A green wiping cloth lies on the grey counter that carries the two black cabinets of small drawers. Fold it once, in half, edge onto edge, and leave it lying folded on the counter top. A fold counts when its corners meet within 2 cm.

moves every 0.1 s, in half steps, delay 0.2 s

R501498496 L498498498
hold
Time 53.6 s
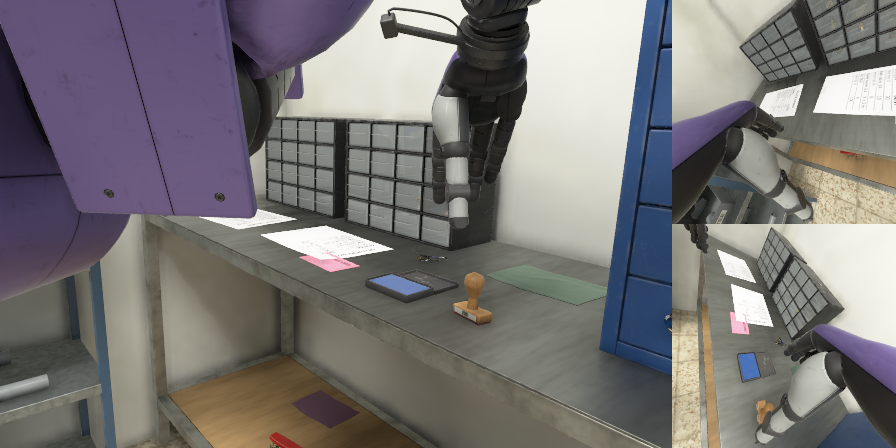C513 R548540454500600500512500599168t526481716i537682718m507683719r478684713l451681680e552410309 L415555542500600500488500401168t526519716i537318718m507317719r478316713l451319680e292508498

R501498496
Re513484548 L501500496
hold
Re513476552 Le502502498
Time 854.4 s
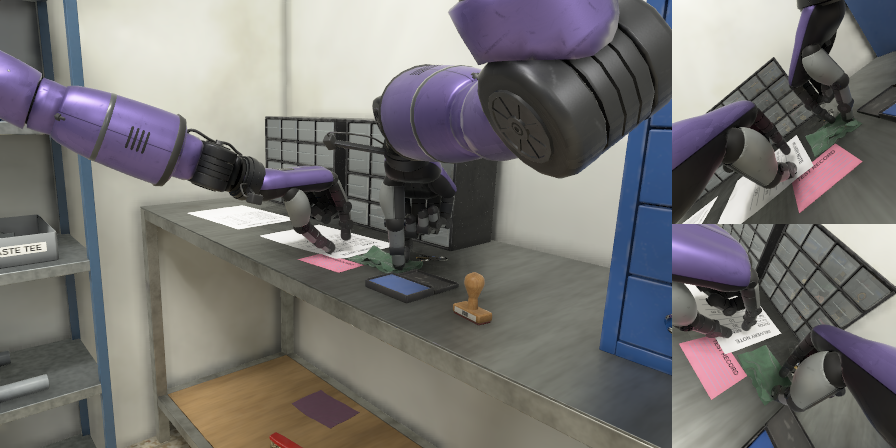C513 R537580514500600501537499593008t527560717i527611719m511576628r483571614l463568603e549499357 L502577539542586530430552451007t526442718i529393720m510424630r482430616l463432604e349482447

L488488484
L488488486i499500500
L491490491t500506501
hold
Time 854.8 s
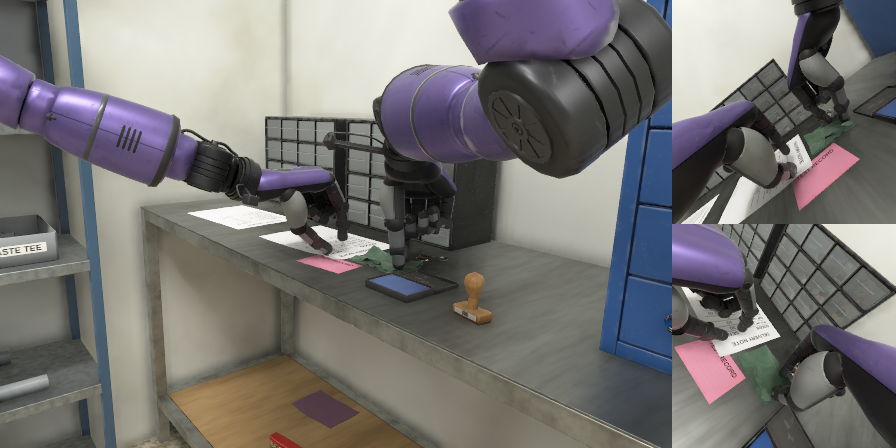C513 R537580514500600501536499593008t527560717i527611719m511576628r483571614l463568603e549499357 L500577537542585530430552451008t526443718i528394719m511423630r482430616l463432604e345483449

L496492497
L496492497500500502500t500504501
hold
Lt500504502
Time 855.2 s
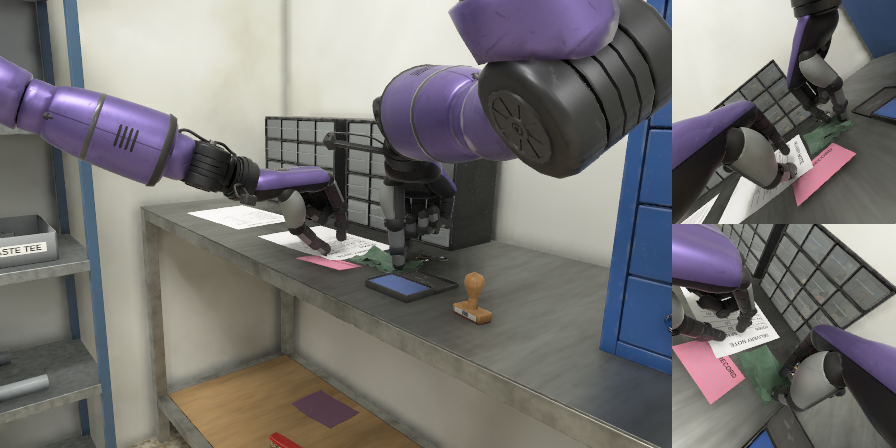C513 R537580514500600501537499593008t527560717i527611719m511576628r483571614l463568603e549499357 L500577536542586530430551451008t526443717i528394719m511424630r482430616l463432604e343483450

hold
hold
Lt501504501
L498490500
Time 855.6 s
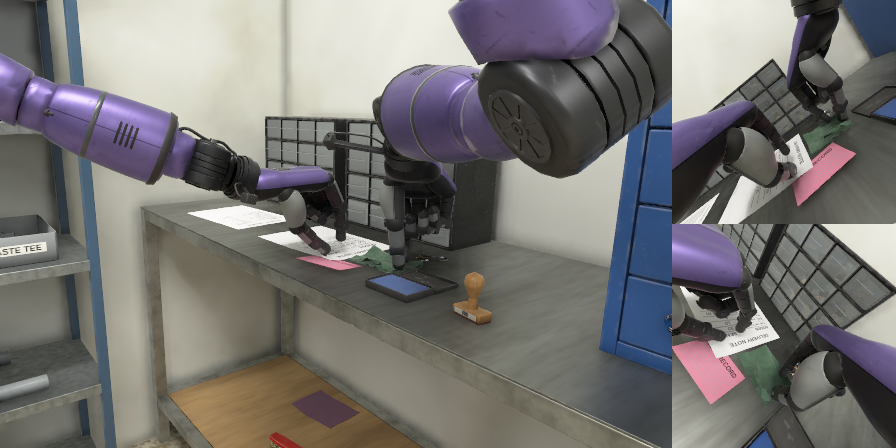C513 R537580514500600501537499593008t527560717i527611719m511576628r483571614l463568603e549499357 L499577536541586530430551450008t526443718i528394719m511424630r482430616l463432604e343482451

R501498496 L498484500
R501490496 L498476500
R503480496 L500468500
R500472498t499494500i499499500m500500502r500500502l500500502 L498464498t500499499
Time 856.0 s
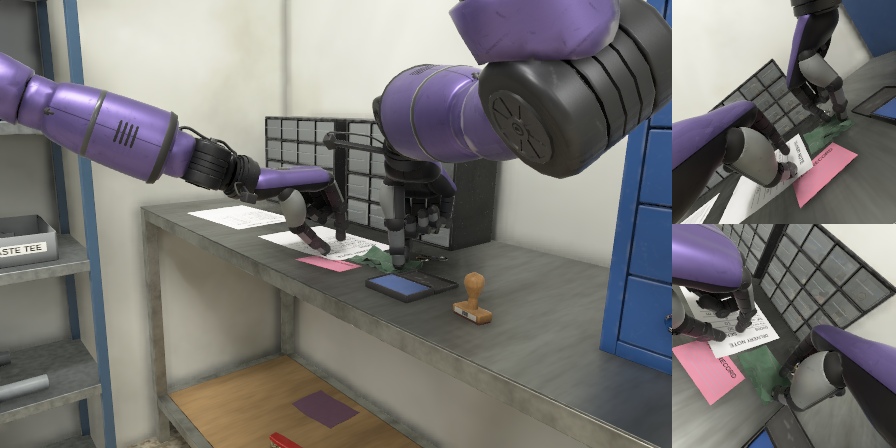C513 R537579514500600501537499593008t527559717i527612719m511576628r483571614l463568603e549499357 L499577536541586530430551450010t527444719i528394719m511424630r482430616l463432604e343481452

R500468498500502498500 L495464495t500497499
R501466494500504498500t500492500i499502500 L486460498500502498500t499499499i499497500
R501456490502508498500 L470454500500502498500e469476534
R502446486504510499500t501495500i500505500 L452452499501502496500t499504500i499495500e450478539
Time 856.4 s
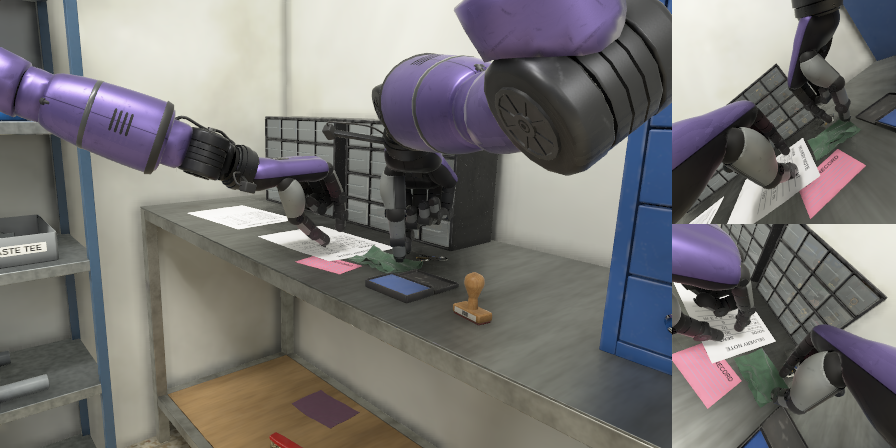C513 R538573514501600502538498592015t526553717i527612719m511576630r483571616l463568604e550498357 L498569536542585531430552450009t527444718i527393719m511424630r482430616l463432604e337478457

R501444480502510498500t500497500 L442454498501502496500e439484534
R506446475501508496500t500495500i500506500 L436466497500502498500t500505500i500494500e436494523
R508452469501508496500 L436474497500504498500m499501500e437498515
R513456465500508498500t500495500i499505500 L432478496501504496500t500504500i500494500e436498511
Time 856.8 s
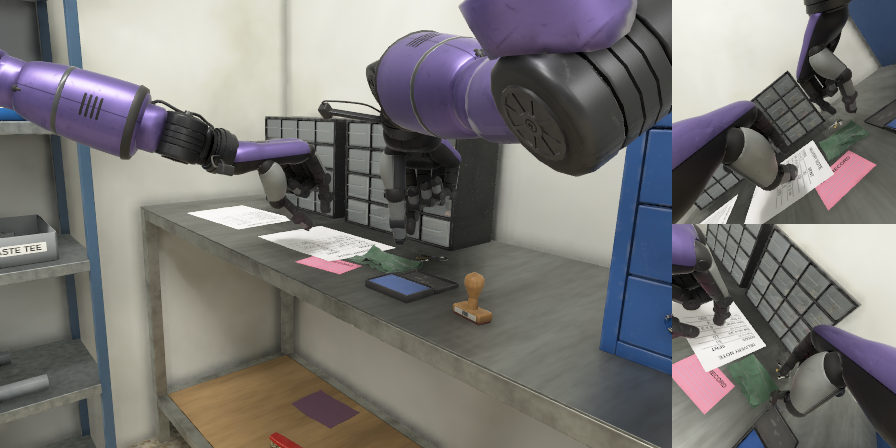C513 R539563511502600506544494590022t526548717i527616719m511576630r483571616l463568604e551498354 L488561536544584532432554451015t526448718i527390719m511423630r482430616l463432604e324476464

R514460460500510498500 L430480494501502496500t500504500i500496500
R513464453500510498500t500495500i499505500 L428484492501502496500t500506500i500494500m499500500
R513470449501510496500i500504500m499500500 L429488490
R513476447501508496500t500494500i500506500 L427490488502502498500t500505500i500494500m499500500e436508495
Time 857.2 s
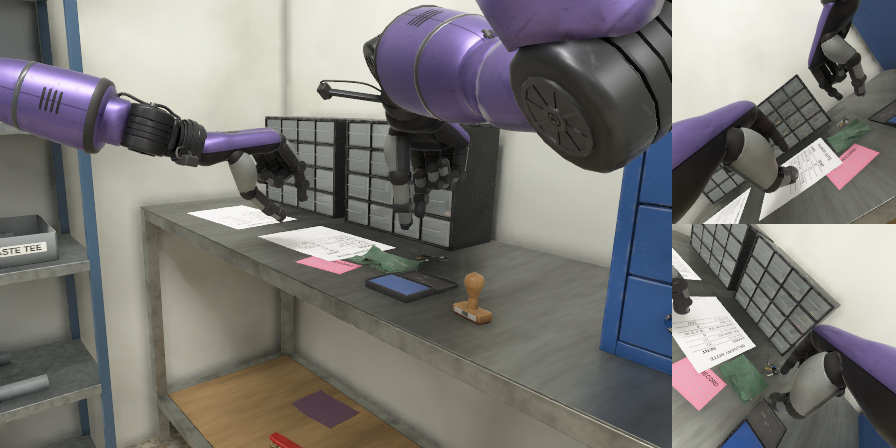C513 R541553504504600508550490586030t526543717i527621719m511576630r483571616l463568604e553497347 L474555535546582534433557452022t526453718i528384719m510424630r482430616l463432604e306476466

R514480445500508498500t500496500i500504500 L429492486503502496500e437512489
R512484445498510498500t500495500i500505500 L432496484501502496500t501505500i501494500m499500499
R511488451498508498500i499503500e500498498 L441496486501502496500m498500499
R510492461498506498500t500495500i499505500m501500500e499500504 L453498487t500505500i500495500m498500500
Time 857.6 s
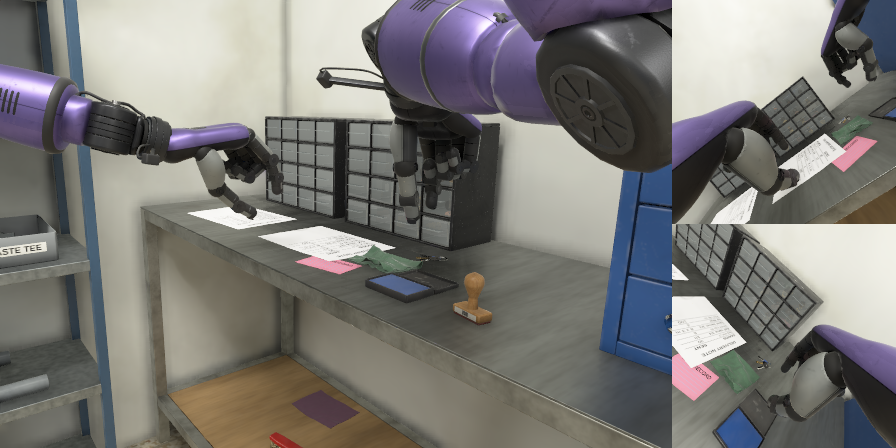C513 R544547492507599512556487582040t526536717i527628719m510576630r483571616l463568604e554495334 L457552532549580535435560454033t526459718i529377719m509424630r482430616l463432604e285479464

R508496469498506498500e498504514 L467502489i500497500
R505500478 L479500491500500500500i500498500
L489502492t500501500i500499500
R501500496 Li501500500
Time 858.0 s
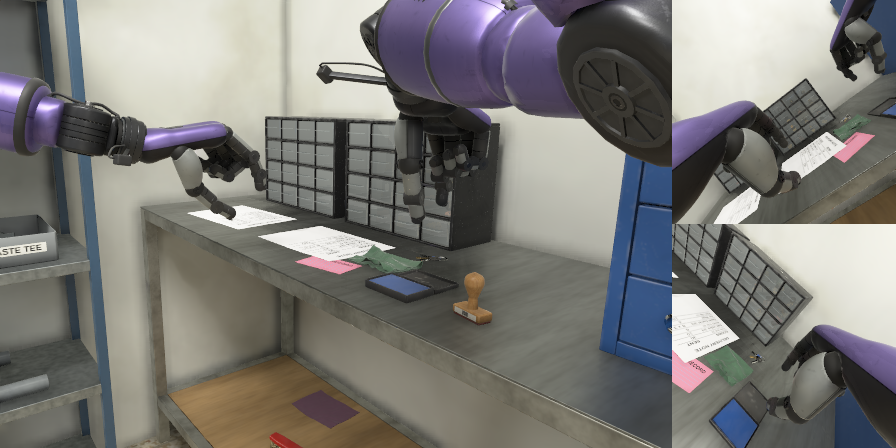C513 R546546486509599512559485579047t526531717i526633719m511576630r483571616l463568604e554494328 L450552531550579536435561454040t526464718i530372719m507424630r482430616l463432604e277481461

hold
hold
hold
Li499500500
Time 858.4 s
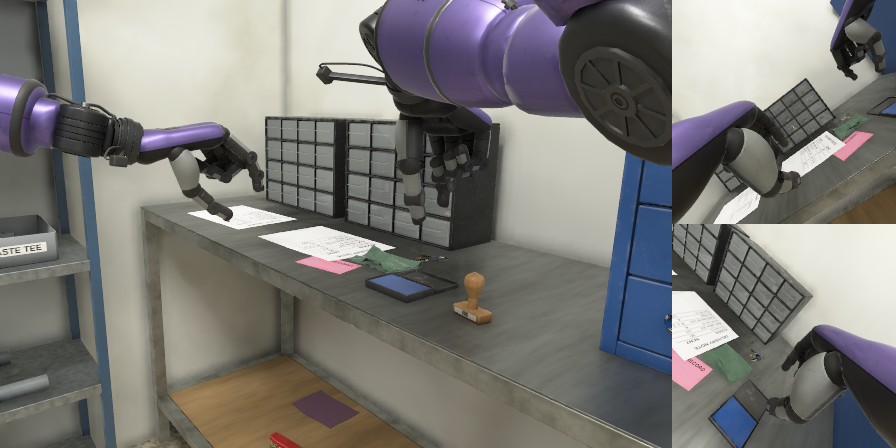C513 R546546485509599511559486580047t526531717i526633719m511576630r483571616l463568604e554494329 L449552530550579535435561454040t526464718i532372719m507424630r482430616l463432604e276481460

L501498496
L501498496
hold
hold
hold
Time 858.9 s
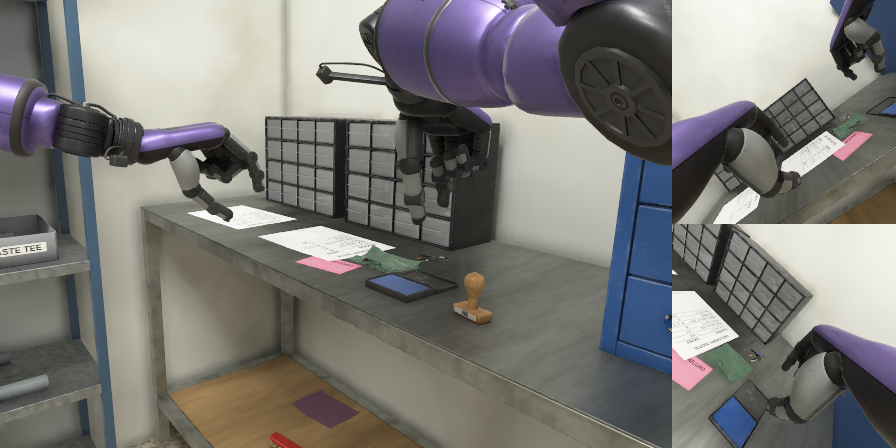C513 R546546485509599511559486580047t526531717i526633719m511576630r483571616l463568604e554494329 L449552530550579535435561454040t526464718i531372720m507424630r482430616l463432604e276481460

Li499500500m501500500
hold
hold
hold
